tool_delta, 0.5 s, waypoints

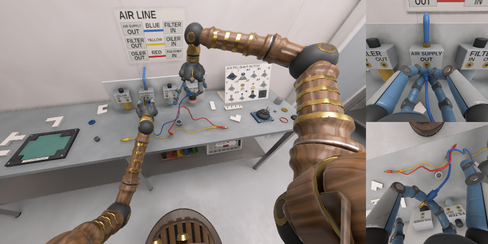R 45 399 601, 0 100 0, -66 0 75, 11, tips 0 -15 161, 116 0 177, 1 15 161, -126 0 173. L -249 530 698, -19 15 97, 68 -70 24, 10, tips 0 13 178, 15 0 178, 0 -17 178, -15 0 178. Base. Camera 671, 0 72 69, 100 0 0

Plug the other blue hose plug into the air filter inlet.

R499502501500500500489t501515487i500500500m498478483r497500498 L501500515500500500490t500474482i461500470m500538472r538500470
